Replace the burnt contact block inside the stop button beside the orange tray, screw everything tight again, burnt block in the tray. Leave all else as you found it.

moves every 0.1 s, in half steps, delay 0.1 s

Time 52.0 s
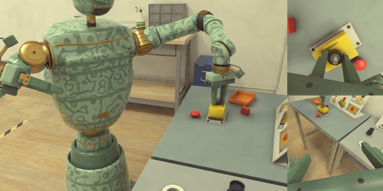C522 R440561414585546526545465418110e354587432 L574607493500600499413500451031e570533564

L499498502499398502500e503510504
L499498502499398502500
L499498502500398500500
L499498502500398500500e503510499
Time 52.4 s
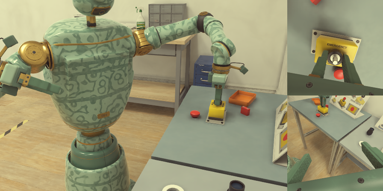C522 R440561414585546526545465418110e354587432 L574607493500600499472499404031e571535564

L499498502499400502500
L499498502500398500500
L499498502500398500500
L499498502500400500500
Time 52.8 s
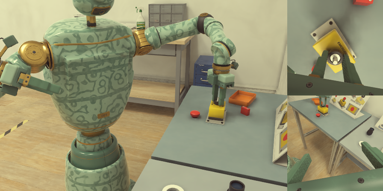C522 R440561414585546526545465418110e354587432 L574607493500600499548499412031e571536564

L499498502500398500500e502508505
L499498502500398500500
L499498502500398500500
L499498502500406500511e503510504
